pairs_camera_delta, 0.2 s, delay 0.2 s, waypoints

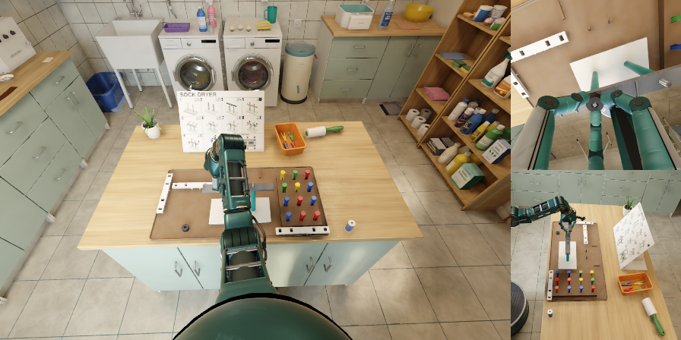R -116 50 831, 0 66 75, 69 54 -48, 22, tips 0 -20 151, 15 9 150, -17 10 151. Base. Head 5 49. Camera 1714, 0 -66 -75

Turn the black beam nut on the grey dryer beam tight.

position x=-2 y=+0 z=+0 rotation rx=+0.3 ry=+14.3 rz=+16.5 grip=+2 thumb thumb_x=+0 thumb_y=-2 thumb_z=+0 index index_x=+2 index_y=+1 index_z=+0 middle middle_x=-1 middle_y=+1 middle_z=+0 | base forward=+0 left=+0 turn_left=+0.0
